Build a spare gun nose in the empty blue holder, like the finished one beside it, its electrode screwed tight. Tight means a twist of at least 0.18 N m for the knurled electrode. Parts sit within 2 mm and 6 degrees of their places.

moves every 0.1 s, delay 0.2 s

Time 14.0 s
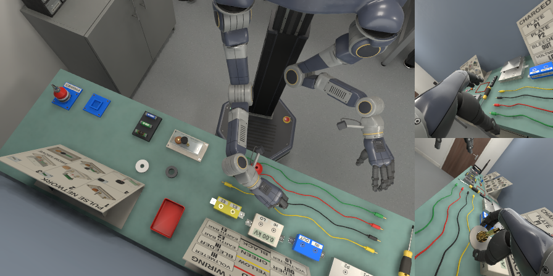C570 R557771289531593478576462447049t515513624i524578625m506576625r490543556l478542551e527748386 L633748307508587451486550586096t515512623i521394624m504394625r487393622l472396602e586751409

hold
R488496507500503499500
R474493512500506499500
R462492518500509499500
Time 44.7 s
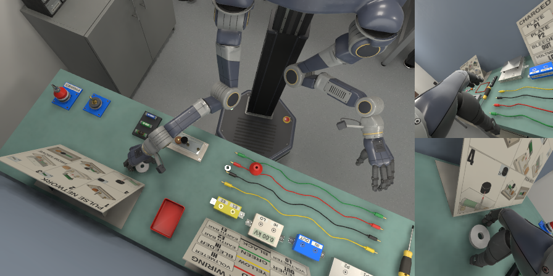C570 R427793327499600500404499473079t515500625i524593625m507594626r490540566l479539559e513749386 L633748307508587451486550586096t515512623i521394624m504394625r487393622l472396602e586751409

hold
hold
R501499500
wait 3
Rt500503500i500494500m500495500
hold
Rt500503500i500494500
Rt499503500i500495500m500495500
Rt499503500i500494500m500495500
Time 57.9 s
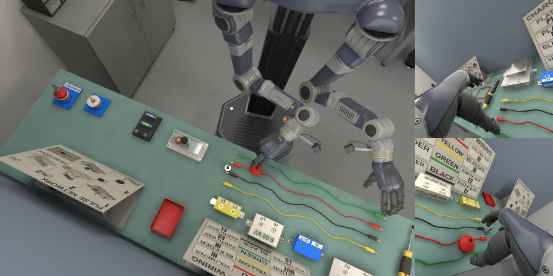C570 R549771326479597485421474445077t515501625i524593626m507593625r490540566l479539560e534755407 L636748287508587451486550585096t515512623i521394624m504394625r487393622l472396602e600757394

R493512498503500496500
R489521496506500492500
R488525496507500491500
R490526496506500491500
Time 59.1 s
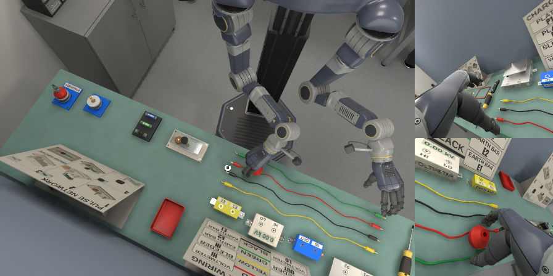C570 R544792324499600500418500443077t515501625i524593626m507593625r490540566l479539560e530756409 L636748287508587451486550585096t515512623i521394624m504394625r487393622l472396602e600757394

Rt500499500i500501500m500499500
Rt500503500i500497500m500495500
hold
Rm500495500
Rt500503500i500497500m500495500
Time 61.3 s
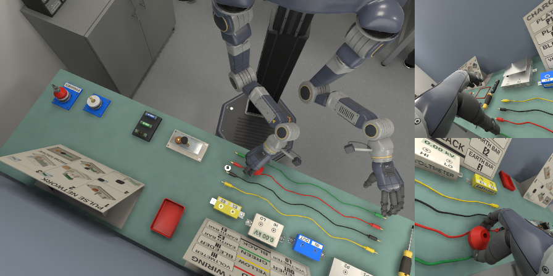C570 R544792324499600500418499443049t515513624i524578626m507577625r490540566l479539559e530756409 L636748287508587451486550585096t515512623i521394624m504394625r487393622l472396602e600757394

R501481502494500509500t500513499i500491499m500493499r500500497l501501497
R503472502490499514500r500500497
R503466503489500515500r500500497l500500498
R502465503489500514500t500514498r500500497l500500498
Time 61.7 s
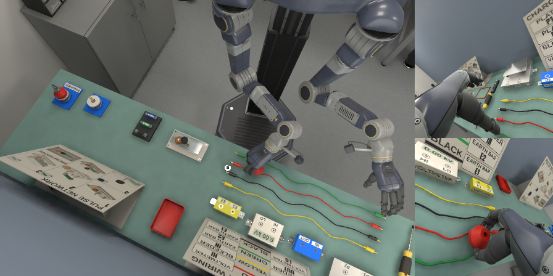C570 R544788324493600496418492443047t515515624i524578625m506576625r490540562l479539556e531756409 L636748287508587451486550585096t515512623i521394624m504394625r487393622l472396602e600757394

R502469502490500513500
R501479502493500509500t501514498i499493499r500501497l500501498
R500491501497500504500
hold
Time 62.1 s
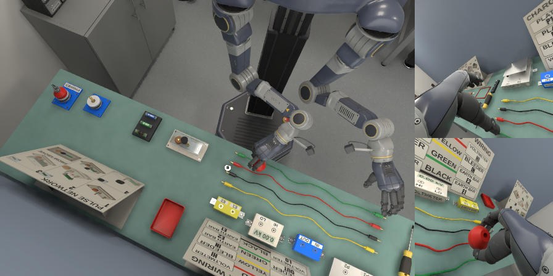C570 R545772324471593479424464446047t515514625i524577625m506575625r491540559l479540553e532756408 L636748287508587451486550585096t515512623i521394624m504394625r487393622l472396602e600757394

Rr499501499l500501499
hold
hold
Rr500502499
R499500501
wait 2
R498498502
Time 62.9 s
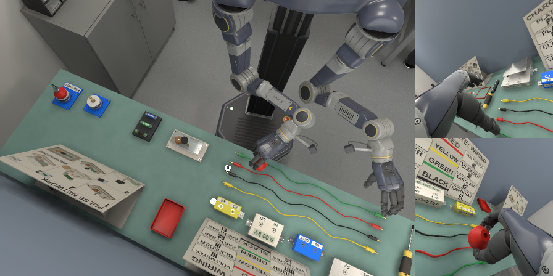C570 R544772324469593478424462447047t515514625i524577625m506575625r490543556l478542551e532756408 L636748287508587451486550585096t515512623i521394624m504394625r487393622l472396602e600757394

R490491503500502501500
R478484503500505501500
R464481505500507501500e495502505
R454481507499508501500
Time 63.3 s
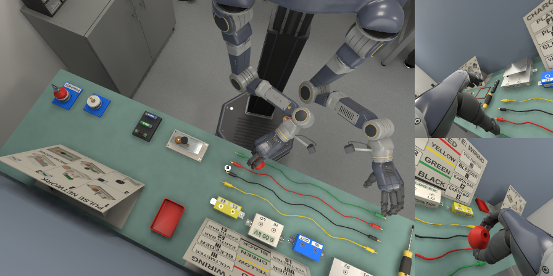C570 R540768325468592479423461449047t515514625i524577625m506575625r490543556l478542551e531756408 L636748287508587451486550585096t515512623i521394624m504394625r487393622l472396602e600757394

R449483508498508502500
R447485509498509503500
R447486510499509503500
R448488510499508503500
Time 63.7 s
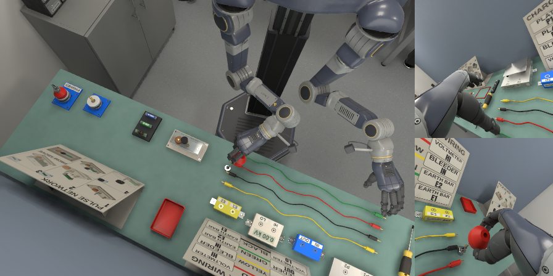C570 R518761328463591482418459460047t515514625i524577625m506575625r490543556l478542551e526757412 L636748287508587451486550585096t515512623i521394624m504394625r487393622l472396602e600757394

R448489511499508504500
R448489512498508504500
R448490512498507504500
R448491513499507504500
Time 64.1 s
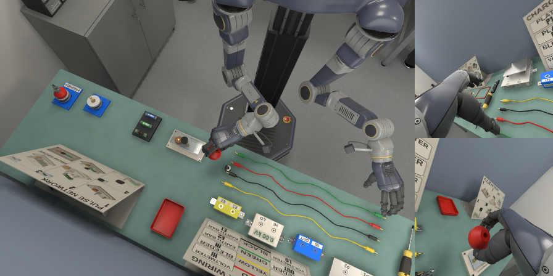C570 R495756332457589485416454471047t515514625i524577625m506575625r490543556l478542551e522758416 L636748287508587451486550585096t515512623i521394624m504394625r487393622l472396602e600757394

R448492514499507504500
R448493514499506503500
R449493515499506503500
R449493516499506503500
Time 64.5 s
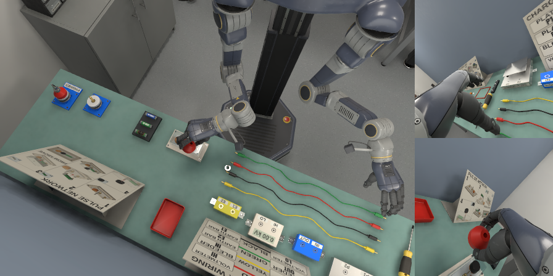C570 R472753338451587489416450479047t515514625i524577625m506575625r490543556l478542551e519759419 L636748287508587451486550585096t515512623i521394624m504394625r487393622l472396602e600757394

R449495517499505502500
R448495518500504501500
R449495520500504500500
R450496520499504500500
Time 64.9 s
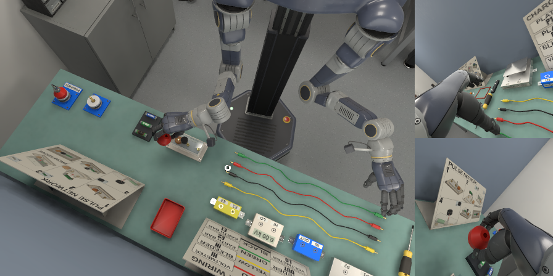C570 R449750345449586492416448486047t515514625i524577625m506575625r490543556l478542551e519759419 L636748287508587451486550585096t515512623i521394624m504394625r487393622l472396602e600757394

R450497521499503499500
R450498522500502498500
R450499523500502497500e497495472
R450500524500502496500
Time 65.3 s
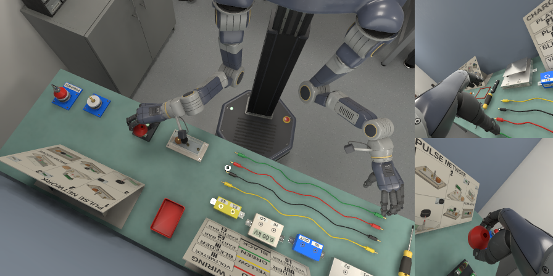C570 R427749354450587495414450490047t515514625i524577625m506575625r490543556l478542551e518758413 L636748287508587451486550585096t515512623i521394624m504394625r487393622l472396602e600757394

R452501526500501494500
R452502528501501493500
R453503529501501492500
R454505530500501491500
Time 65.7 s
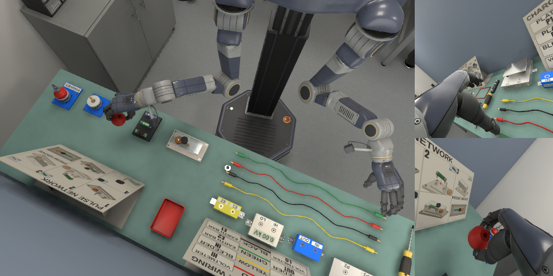C570 R406750366458591497410458492047t515514625i524577625m506575625r490543556l478542551e512754398 L636748287508587451486550585096t515512623i521394624m504394625r487393622l472396602e600757394

R456507532500500490500
R458508534501500489500
R460511535501499488500
R462514536501499487500
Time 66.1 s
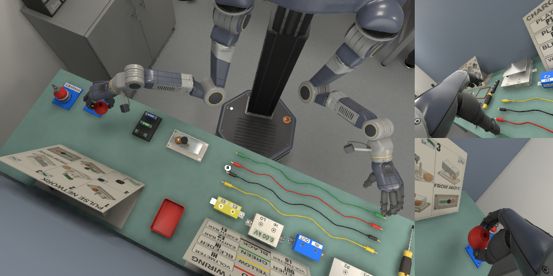C570 R389753378471596498405471493047t515514625i524577625m506575625r490543556l478542551e500749389 L636748287508587451486550585096t515512623i521394624m504394625r487393622l472396602e600757394

R467517534501499487500
R472518530501500488500
R479518522501500490500
R486516514500499492500
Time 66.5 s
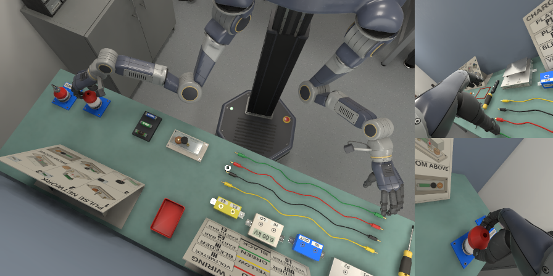C570 R373761393490599500401490491047t515514625i524577625m506575625r490543556l478542551e479739388 L635748287508587451486550585096t515512623i521394624m504394625r487393622l472396602e600757394

R493509506500499496500
hold
hold
hold
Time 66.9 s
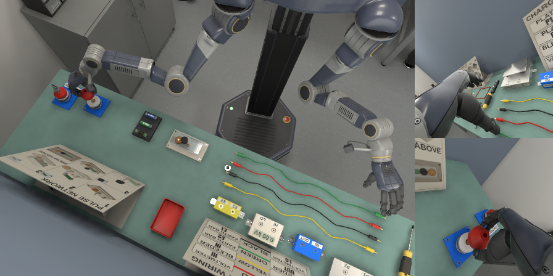C570 R368766399500600500400500491047t515514625i524577625m506575625r490543556l478542551e468733391 L635748287508587451486550585096t515512623i521394624m504394625r487393622l472396602e600757394

hold
R501499501
R502499501
hold
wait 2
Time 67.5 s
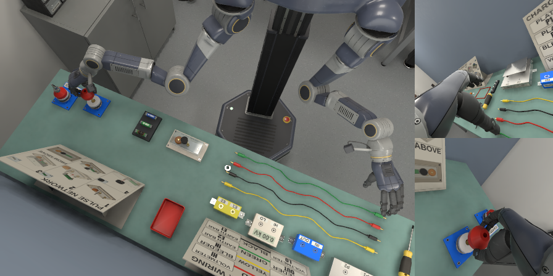C570 R368766398499600500400499491047t515514625i524577625m506575625r490543556l478542551e469733391 L635748287508587451486550585096t515512623i521394624m504394625r487393622l472396602e600757394

R501504502500500499500
R501509502i498492499m501494498
R501511502
R501510501
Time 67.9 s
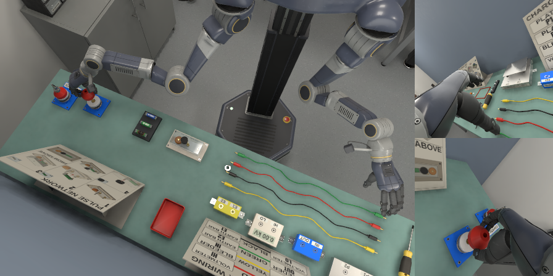C570 R368769399500600500400500491047t515514625i524577625m506575625r490543556l478542551e469733392 L636748287508587451486550585096t515512623i521394624m504394625r487393622l472396602e600757394

R501509501
R502510500
R502512500
R502513501
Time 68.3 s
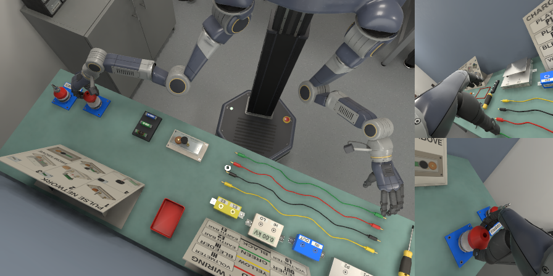C570 R368774399500600500400500491047t515514625i523577625m507575625r490543556l478542551e470735393 L636748287508587451486550585096t515512623i521394624m504394625r487393622l472396602e600757394

R501512501
R501510501
R502506501
R502503501
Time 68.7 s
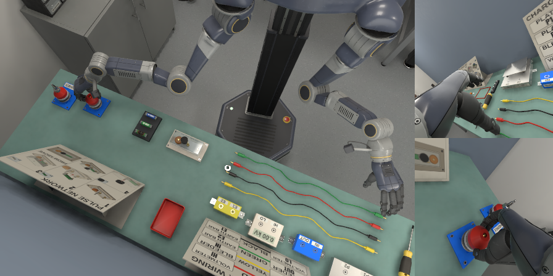C570 R368779399500600500400500491047t515514625i523577625m507575625r490543556l478542551e470736394 L635748287508587451486550585096t515512623i521394624m504394625r487393622l472396602e600757394

hold
R501501501
hold
hold
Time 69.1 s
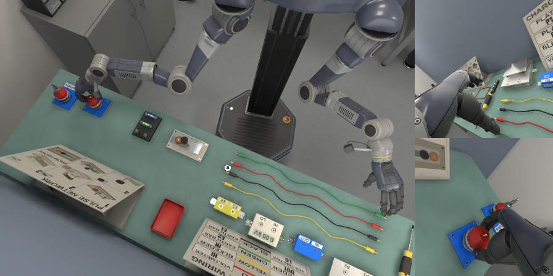C570 R368781399500600500400500491047t515514625i523577625m507575625r490543556l478542551e471736394 L636748287508587451486550585096t515512623i521394624m504394625r487393622l472396602e600757394

hold
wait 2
R502498501
hold
hold
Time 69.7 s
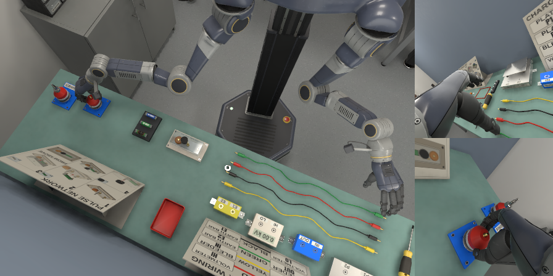C570 R368781399500600500400500491047t515514625i523577625m507575625r490543556l478542551e471736394 L636748287508587451486550585096t515512623i521394624m504394625r487393622l472396602e600757394

R502498501500501500500t499510499i499494500m500496499
Rt500503500i500498500m500499500
R501497501t500499500i500501500m500501500
R501495500t500498500i500502500m500502500
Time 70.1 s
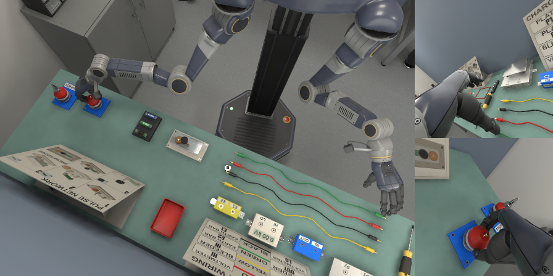C570 R369780399500600500400500492047t515514625i523578626m507575625r490543556l478542551e471736394 L635748287508587451486550585096t515512623i521394624m504394625r487393622l472396602e600757394

R502489499t500496500i500503500m500503500
R504481497499499501500t500495500i500504500m500504500
R512471491499497505500t500489500i500511500m500513500r500498504l500499501
R521465484499494509500t500489500i500512500m500515500r500499504l500498505e523511488
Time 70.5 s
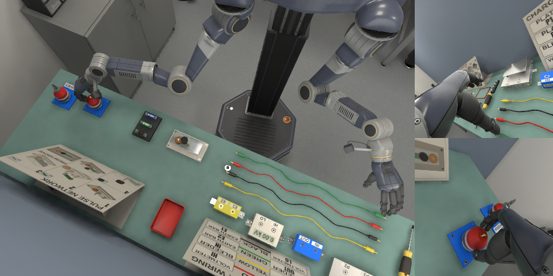C570 R369777399500600500400500492053t515512625i523580626m507578625r490543556l478542551e471736394 L636748287508587451486550585096t515512623i521394624m504394625r487393622l472396602e600757394

R529468478498492511500r500498507l500499504
R534474475498491512500t500497500l500499503
R537479473497491511500r500500503l500500502
R539481473497490511500r500500502
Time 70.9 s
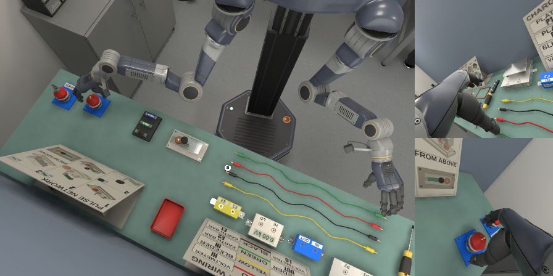C570 R380763389484599497403484481078t515500625i524593626m507593625r490541562l478540555e485743390 L636748287508587451486550585096t515512623i521394624m504394625r487393622l472396602e600757394

R540483473497490510500r500500502l501500502
R541483473496490509500r500500502
R541484474495489509500r500500502l500500502
R541485475496489509500l500500502
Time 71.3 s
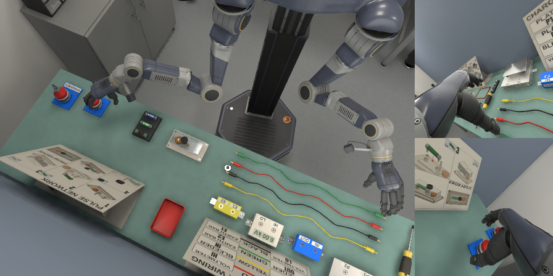C570 R396755377470595490411468469078t515500625i524593626m507593625r490541565l479540558e502752396 L636748287508587451486550585096t515512623i521394624m504394625r487393622l472396602e600757394

R539486477496489508500
R535487479495490507500
R529492484495492506500
R523496488497493504500
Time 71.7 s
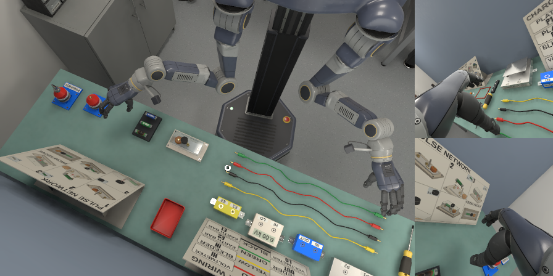C570 R412749366460589479422455458078t515500625i524593626m507593625r490541566l478540559e513758410 L636748287508587451486550585096t515512623i521394624m504394625r487393622l472396602e600757394

R513498493498496502500
hold
hold
hold
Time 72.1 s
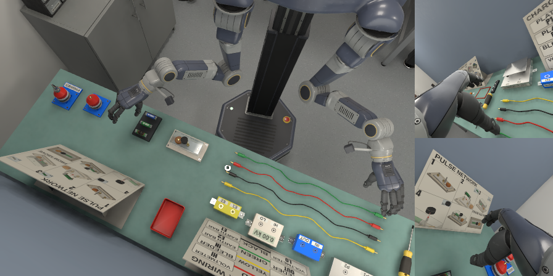C570 R418747362458587473426450455078t515500625i524593626m507593625r490541566l478540559e517759417 L636748287508587451486550585096t515512623i521394624m504394625r487393622l472396602e600757394

hold
hold
R500500502
R499501502
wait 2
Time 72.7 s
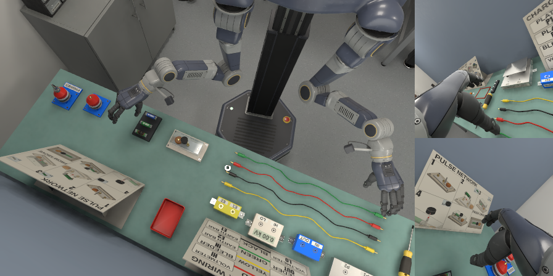C570 R418748362458587473426450455078t515500625i524593626m507593625r490541566l478540559e517759417 L636748287508587451486550585096t515512623i521394624m504394625r487393622l472396602e600757394

hold
R501497501 L501498501
R501492501e501493499 L501493501e500493499
R500486501e501485499 L500486501e501485500
R500479500e500480499 L500479501e500480499
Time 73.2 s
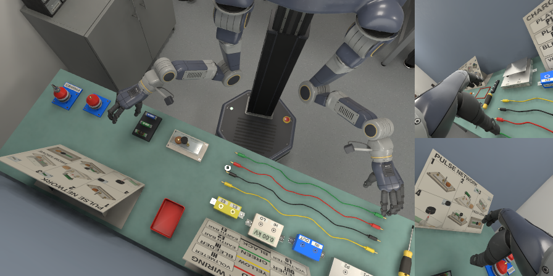C570 R418747362458587473426450455078t515500625i524593626m507593625r490541566l478540559e517758416 L636748287508587451486550585096t515512623i521394624m504394625r487393622l472396602e600756393

R501475501e499479496 L501475501e496478495
R501473501e498479495 L501473501e495477493
R500476501e499479497 L501476501e498479496
R500479502e500480500 L501479501e500480499
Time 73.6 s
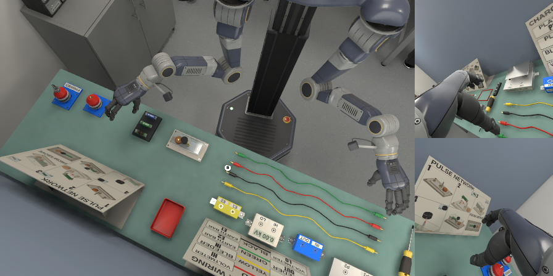C570 R418738362458587473426450455078t515500625i524593626m507593625r490541566l478540559e516749415 L636738287508587451486550585096t515512623i521394624m504394625r487393622l472396602e599746392

R501480501e500480501 L501480501e500480500
R501480501e500480500 L500480501e500480500
R501480501e501480500 L500481501e500480500
R501480501e500480500 L500481501e500480500
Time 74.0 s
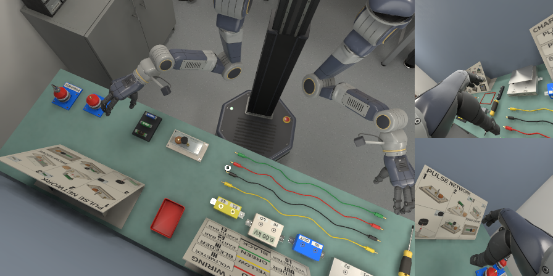C570 R418729362458587473426450455078t515500625i524593626m507593625r490541566l478540559e516740415 L636729287508587451486550585096t515512623i521394624m504394625r487393622l472396602e599737392

R500480501e500480501 L501481501e500480500
R500480501e500480501 L501480502e500480500
R501482501e501480502 L501482502e502480501
R501486501e503481505 L500486501e505482505
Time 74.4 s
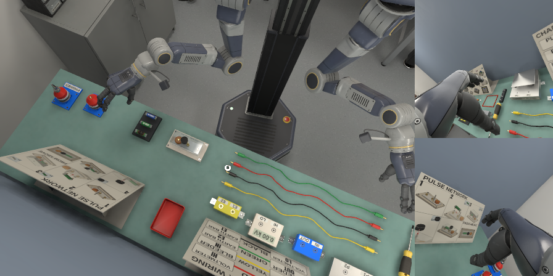C570 R418720362458587473426450455078t515500625i524593626m507593625r490541566l478540559e516731415 L636720287508587451486550585096t515512623i521394624m504394625r487393622l472396602e599729392

Re502488504 L500493501e504489504
hold
hold
hold
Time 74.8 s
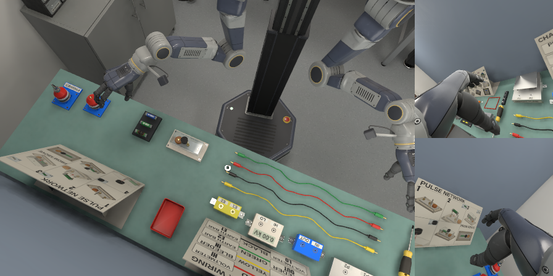C570 R418716362458587473426450454078t515500625i524593626m507593625r490541566l478540559e517726417 L636716287508587451486550585096t515512623i521394624m504394625r487393622l472396602e601724394

hold
R510504495500503500500t500501500m500498500
R521511487501506499500t500509500i500491500m500489500
R532517480501508499500t500510500i500490500m500488500
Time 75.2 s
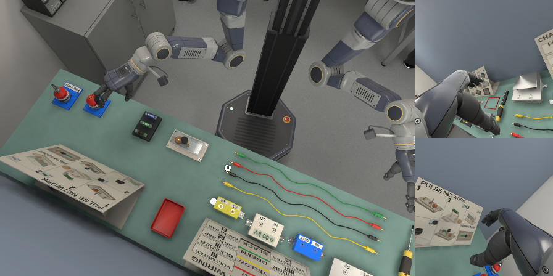C570 R418716362458587473426450455078t515500625i524593626m507593625r490541566l478540559e518726419 L636716287508587451486550585096t515512623i521394624m504394625r487393622l472396602e601724394

R538521477500509500500t500510500i500490500m500488500
R540523476500510500500t500509500i500491500m500495500
R540524477500510500500t500502500i500496500m500496500
R540523478499510501500t500502500i500496500
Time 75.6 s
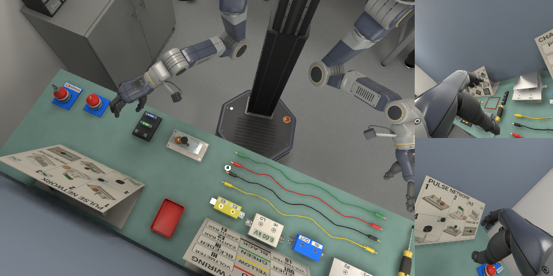C570 R430723354456587479421451462058t515510625i524583626m507582625r490541566l478540559e519726429 L636716287508587451486550585096t515512623i521394624m504394625r487393622l472396602e601724394

R541522479499510501500t500502500
R541522480499510501500i500497499m500498499
R542522481500509501500t500507499i500495499m499496499r500500498l501500498
R543522481500508501500t500502500i500500499m499500500r500499500l501499500
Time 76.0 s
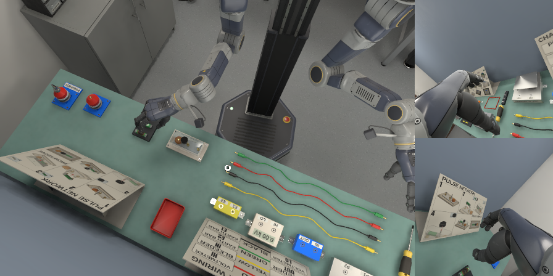C570 R450735343452587486417450476048t515514625i523578626m507578625r490541566l478540559e517726430 L636716287508587451486550585096t515512623i521394624m504394625r487393622l472396602e600724394

R543522482500508500500m500501501
R543523483500508499500t500498500i500503500r500500501
R543522484500507498500
R543522486501507497500
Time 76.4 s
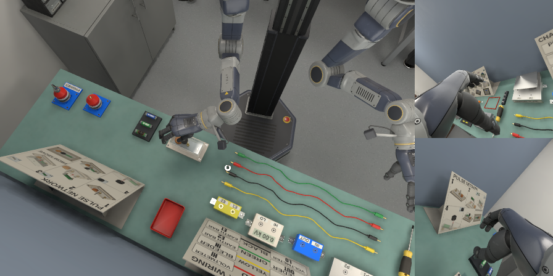C570 R468745335449586492415449487045t515517625i523577625m506577625r490540566l479539559e518726420 L636716287508587451486550585096t515512623i521394624m504394625r487393622l472396602e601724394

R544521487501507496500
R545521488500506495500
R545521489500505494500
R545520491501505492500
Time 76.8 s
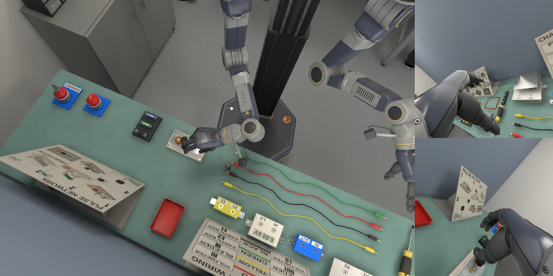C570 R488755329452588498412452496046t515516624i523577625m506577626r490540566l479539559e523724408 L636716287508587451486550585096t515512623i521394624m504394625r487393622l472396602e601724394

R544519493500505490500
R542518496500505490500
R538517498500504490500e520490485
R531514499500504491500e517492489
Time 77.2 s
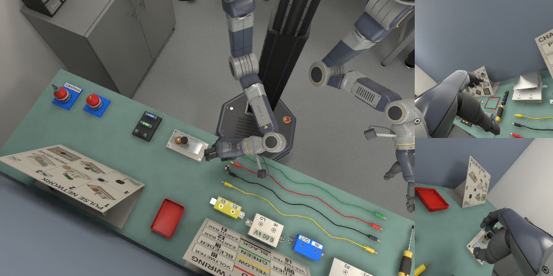C570 R508764325462593501407462503046t515516624i523577625m506577626r490540566l479539559e530720398 L636716287508587451486550585096t515512623i521394624m504394625r487393622l472396602e601724394

R523511499500503493500e511494491
R511506499500501496500e505496495
R503501500
R500499501
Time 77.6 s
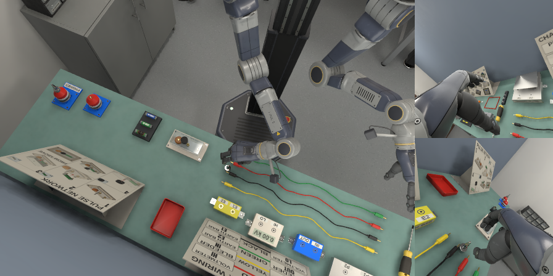C570 R521770324473596503404473508046t515516624i523577625m506577626r490540566l479539559e536718394 L636716287508587451486550585096t515512623i521394624m504394625r487393622l472396602e600724394

hold
hold
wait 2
R498500500
hold
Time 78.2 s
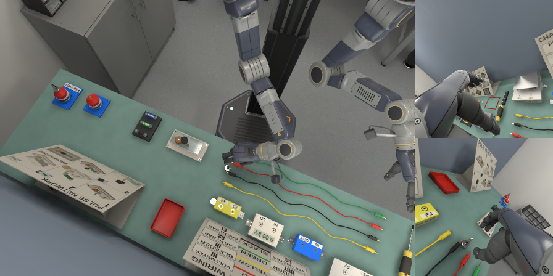C570 R521770324473596503404473508046t515516624i523577625m506577626r490540566l479539559e536718394 L636716287508587451486550585096t515512623i521394624m504394625r487393622l472396602e601724394

R499499501
hold
hold
R494511502498503495500
R488524502497507490500
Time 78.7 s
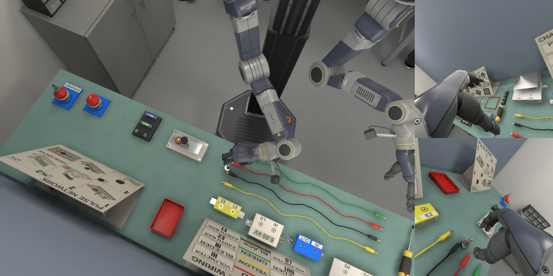C570 R521770324473596503404473508046t515516624i523577625m506577626r490540566l479539559e535718394 L636716287508587451486550585096t515512623i521394624m504394625r487393622l472396602e601724394

R487529503498508488500
R490528503498508488500
R492528503498508488500
R495526502498507489500
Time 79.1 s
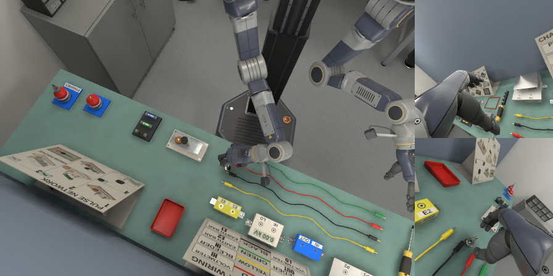C570 R517780324487599502402487517046t515516624i523577625m506577626r490540566l479539559e533718394 L636716287508587451486550585096t515512623i521394624m504394625r487393622l472396602e601724394

R497520501498504493500
R499513501
R500508501
R500504501
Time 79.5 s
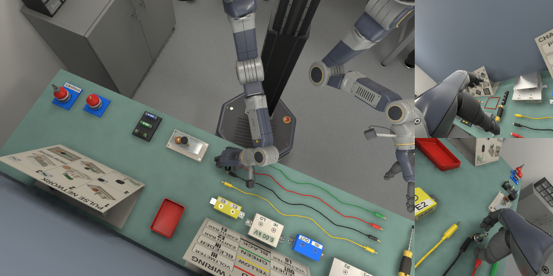C570 R516790324500600500403500526046t515516624i523577625m506577626r490540566l479539559e532718393 L636716287508587451486550585096t515512623i521394624m504394625r487393622l472396602e601724394

hold
R500500501
hold
hold
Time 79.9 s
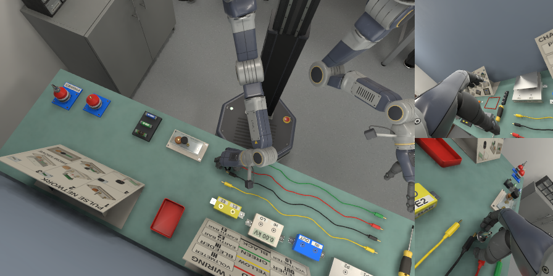C570 R516792325500600500403500526046t515516624i523577625m506577626r490540566l479539559e532718392 L636716287508587451486550585096t515512623i521394624m504394625r487393622l472396602e601724394

Rt500505500i500497501m500495500
Rt500506500i500496501m500494500
Ri500496500m500494500
Rt500504500i500494500m500494500
Rt500504500i500494500m500494500
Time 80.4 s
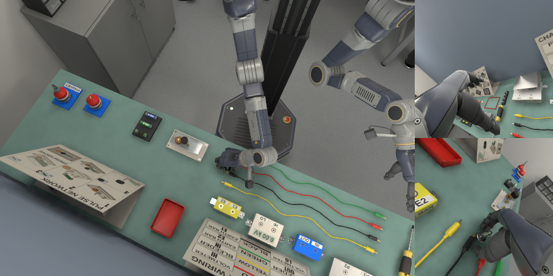C570 R516792324500600499403500526037t515521624i523574626m506572626r490540566l479539559e532718392 L636716287508587451486550585096t515512623i521394624m504394625r487393622l472396602e601724394

Rt500504500i500495500m500494500
Rt500504500i500494500m500494500
Rt500504500i500494500m500494500
Rt500504500i500494500m500494500
